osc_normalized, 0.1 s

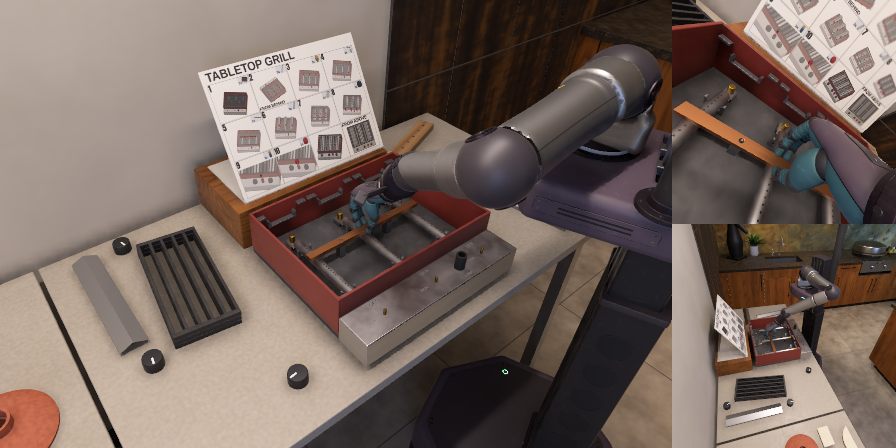R 459 82 79, 2 -1 -100, 91 -41 2, 14, tips 15 31 125, 23 59 126, 6 60 126, -10 43 56, -22 42 51. Base. Camera 57 907 833, 39 -67 -64, -86 -51 1

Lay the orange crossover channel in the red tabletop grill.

[0.002, -0.002, -0.009, 0.000, 0.000, 0.000, 1.00, 0.000, 0.000, 0.000, 0.000, 0.000, 0.000, 0.000, 0.000, 0.000, 0.000, 0.000, 0.000, 0.000, 0.000, 0.000, 0.000, 0.000, 0.000]
